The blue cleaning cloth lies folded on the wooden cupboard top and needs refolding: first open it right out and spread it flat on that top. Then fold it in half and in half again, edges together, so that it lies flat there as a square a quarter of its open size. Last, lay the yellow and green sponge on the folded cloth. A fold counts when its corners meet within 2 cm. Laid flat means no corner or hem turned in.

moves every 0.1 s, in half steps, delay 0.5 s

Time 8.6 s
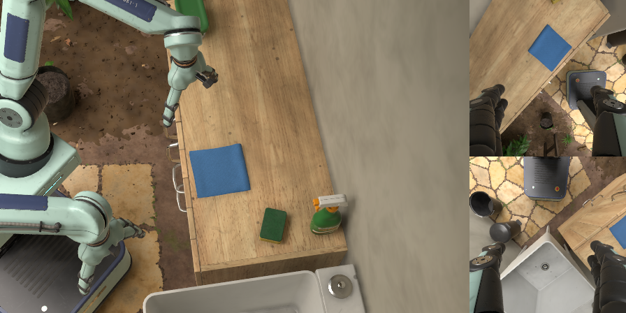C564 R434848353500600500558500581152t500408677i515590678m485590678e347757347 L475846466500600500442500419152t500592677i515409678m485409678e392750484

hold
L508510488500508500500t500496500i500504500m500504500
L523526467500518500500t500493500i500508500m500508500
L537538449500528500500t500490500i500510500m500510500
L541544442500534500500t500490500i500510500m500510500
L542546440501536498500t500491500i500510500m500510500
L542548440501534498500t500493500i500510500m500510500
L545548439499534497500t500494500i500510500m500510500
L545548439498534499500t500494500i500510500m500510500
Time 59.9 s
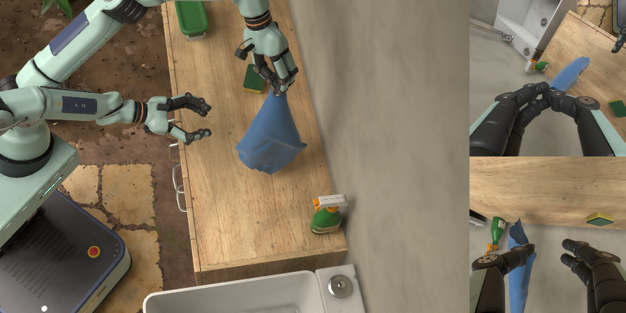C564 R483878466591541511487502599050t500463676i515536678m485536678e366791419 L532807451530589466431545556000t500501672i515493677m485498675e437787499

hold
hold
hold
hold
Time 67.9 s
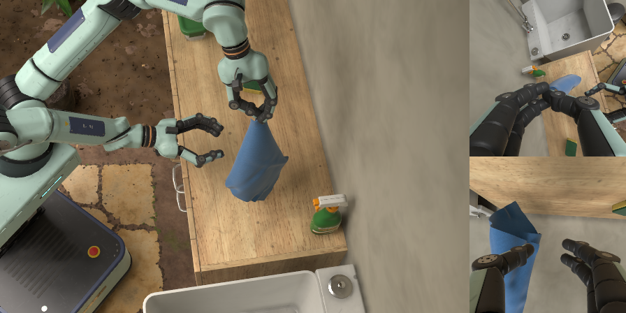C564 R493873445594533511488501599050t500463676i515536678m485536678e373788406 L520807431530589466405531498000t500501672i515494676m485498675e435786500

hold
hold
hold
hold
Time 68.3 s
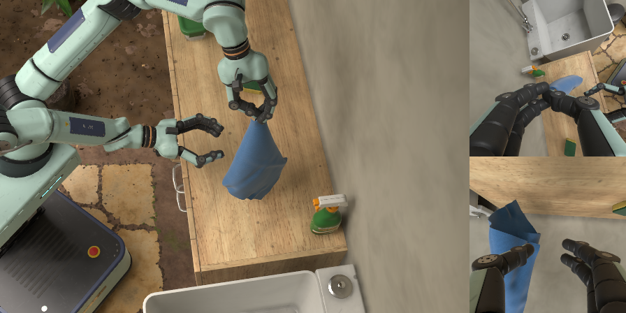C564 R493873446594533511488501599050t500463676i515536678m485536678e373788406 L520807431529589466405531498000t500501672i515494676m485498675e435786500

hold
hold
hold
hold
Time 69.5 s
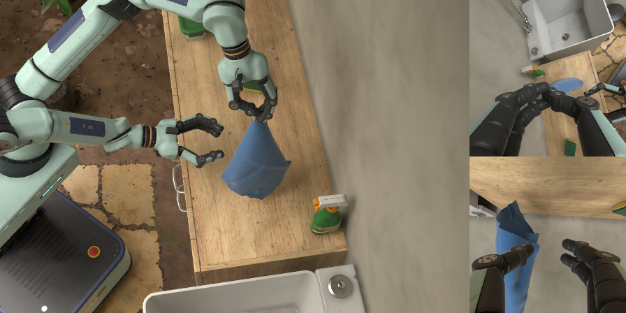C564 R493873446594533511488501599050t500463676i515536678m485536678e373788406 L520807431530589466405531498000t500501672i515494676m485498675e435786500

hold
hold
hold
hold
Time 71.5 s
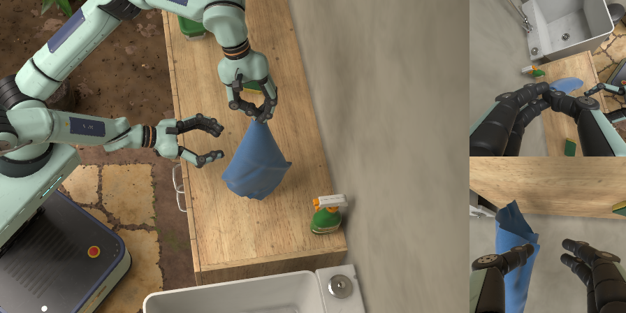C564 R493873446594533511488501599050t500463676i515536678m485536678e373788406 L520807431530589466405531498000t500501672i515494676m485498675e435786500

hold
hold
hold
hold
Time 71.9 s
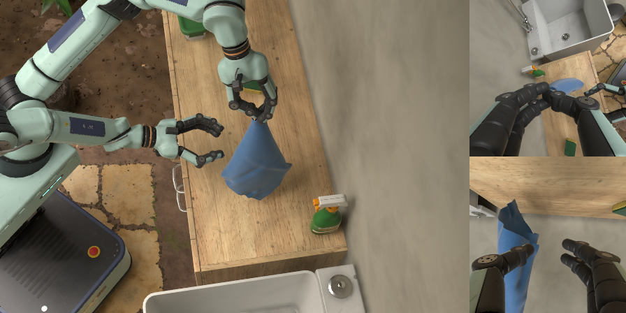C564 R493873446594533511488501599050t500463676i515536678m485536678e373788406 L520807431530589466405531498000t500501672i515494676m485498675e435786500

hold
hold
hold
hold
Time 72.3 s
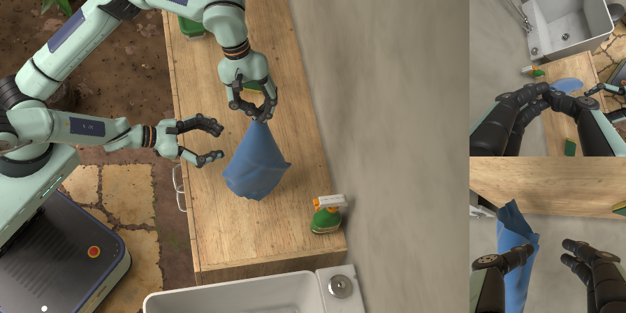C564 R493873446594533511488501599050t500463676i515536678m485536678e373788406 L520807431530589466405531498000t500501672i515494676m485498675e435786500

hold
hold
hold
hold
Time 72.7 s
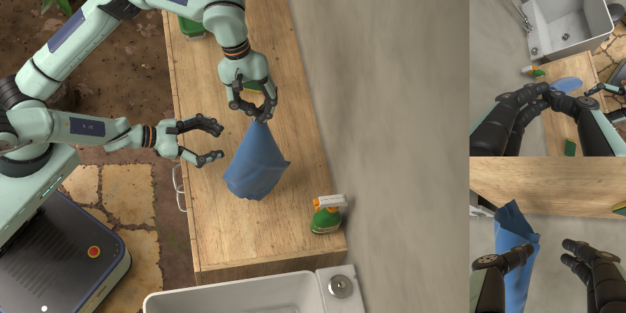C564 R493873446594533511488501599050t500463676i515536678m485536678e373788406 L520807431530589466405531498000t500501672i515494676m485498675e435786500

hold
hold
hold
hold
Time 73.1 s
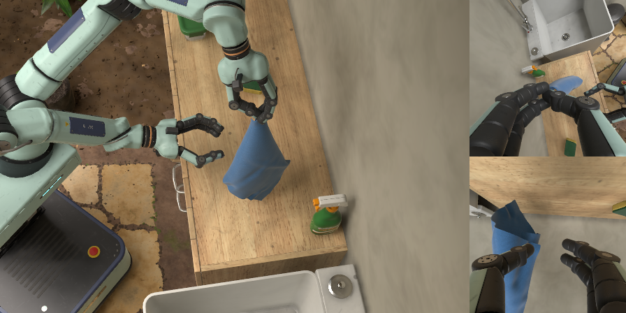C564 R493873446594533511488501599050t500463676i515536678m485536678e373788406 L520807431530589466405531498000t500501672i515494676m485498675e435786500

hold
hold
hold
hold
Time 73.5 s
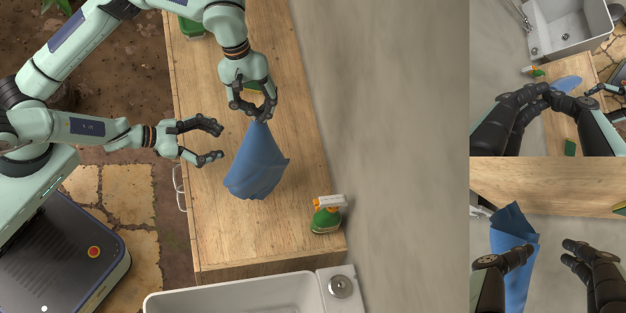C564 R493873446594533511488501599050t500463676i515536678m485536678e373788406 L520807431530589466405531498000t500501672i515494676m485498675e435786500

R487498496t500503500i500496499m500496499 L501498503497490501500
R475498492i500497499m500497499 L502498507494482505500
R469498490501500498500t500512497i500490498m500490498 L499498510494478506500
R468500490t500502500i500498500m500498500e484484505 L501500511494478506500e500506506
R469500490t500505499i500497500m500497500e483484507 L503500511493478508500
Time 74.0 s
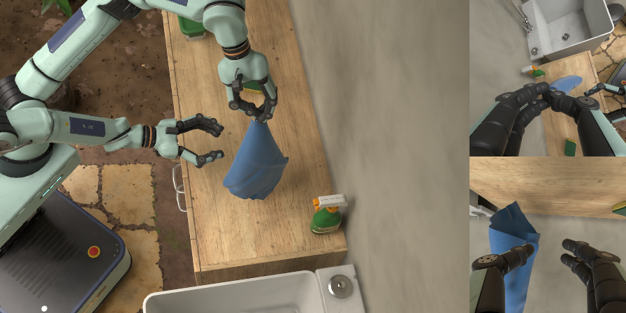C564 R493873446594533511488501599050t500463676i515536678m485536678e373788406 L520807431530589466405531498000t500501672i515494676m485498675e435786500

R473500492498502499500t500497502i500501501m500501501e486486504 L503500511493478508500
R483500495t500498501e493492502 L503500511493476508500
Re496498501 L503500511491474508500
L502500513491474508500
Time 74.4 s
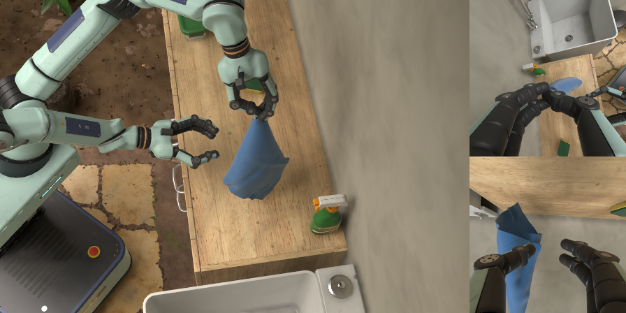C564 R488872444594533511488501599036t500471675i515530677m485530677e370784405 L520807433531589467405527485000t500501672i515494676m485498675e434786501

L502500513491474510500
L503498511491472510500
L504498514491470510500
L503500516491468510500
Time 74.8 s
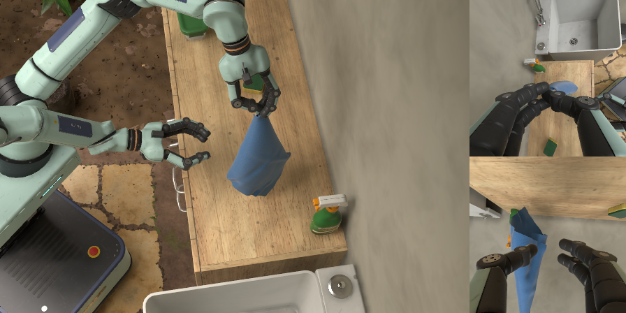C564 R483872443594532510489502599039t500469676i515530678m485530678e368782406 L521807435531589467408520467000t500501672i515494676m485498675e434786502

L503500516490468512500
L502498515490468512500
L503498516490468512500e501504504
L503500516490466512500
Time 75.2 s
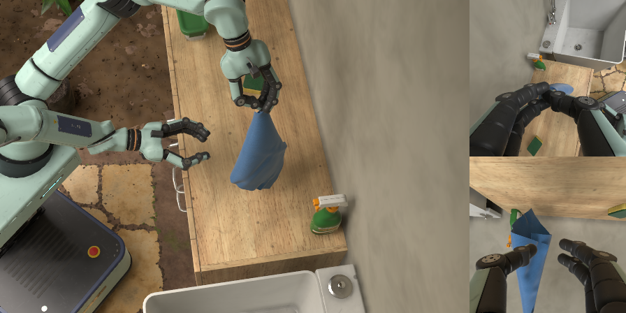C564 R483872443594532510489502599039t500469677i515530678m485531678e368782406 L522807438532589467415511448000t500501672i515494676m485498675e433786503

L503500516488466511500
L503500516488466511500
L503498516491466510500
L503500516491466510500
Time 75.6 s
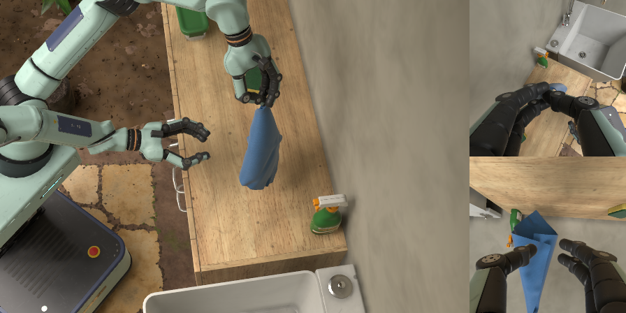C564 R483872443594532510489502599039t500469677i515530678m485531678e368782406 L522807442532589468430500429000t500501672i515494676m485497675e433786504

L503500516489468509500
L503498516489468509500e500506506
L504498514491470510500
L501500509491472510500
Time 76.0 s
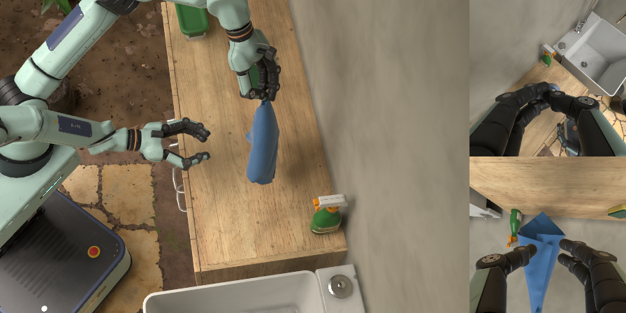C564 R483872443594532510489502599039t500469677i515530678m485531678e368782406 L523807445533589469450488414000t500501672i515494676m485497675e432786505

L500500506491472510500
L499500504491472508500
L500500500491474508500
L501500498491476508500
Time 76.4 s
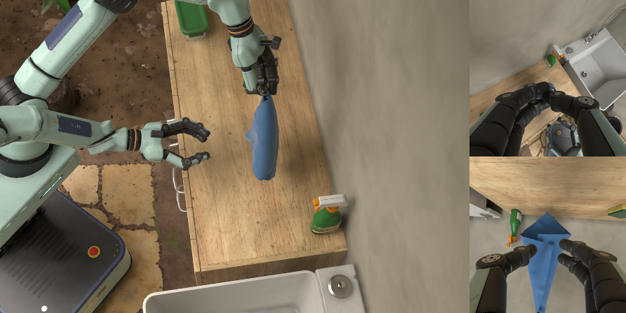C564 R483872443594532510489502599039t500469677i515530678m485531678e368782406 L524807449534589470473479406000t500501672i515494676m485497675e432787506

L500498500491476508500
L498498499494478506500e504504501
L498500499494478506500
L501500498492480506500
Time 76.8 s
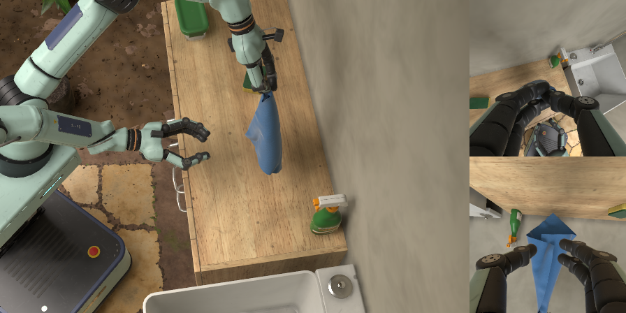C564 R483872443594532510489502599039t500469677i515530678m485531678e368782406 L524807450534589471494471404000t500501672i515494676m485497675e431786506

L500500500492482506500
L500500500497488503500i500517491
L500500500
hold
